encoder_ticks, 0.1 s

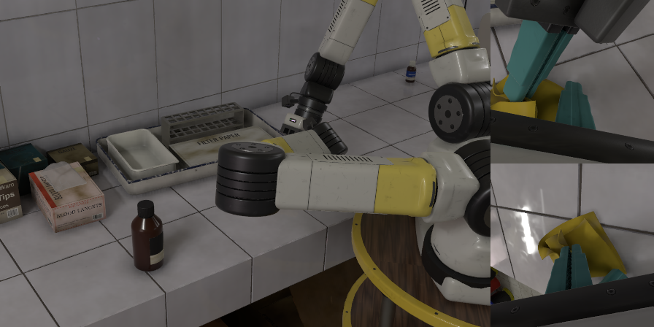R joints 50 27 22 136 45 20 -44, 454 -215 38, 26 46 -85, -42 -74 -53, 3. L joints 21 80 66 135 48 -41 -127, 396 -238 25, 12 -69 -71, -99 -17 0, 0. Camera 313 1186 841, 14 -87 -48, -98 -17 2
2613,2358,2299,3592,2555,2277,1544,3,2283,2955,2803,3584,2594,1586,607,0

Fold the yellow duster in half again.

2613,2358,2299,3592,2555,2278,1544,6,2284,2955,2802,3584,2593,1587,607,0
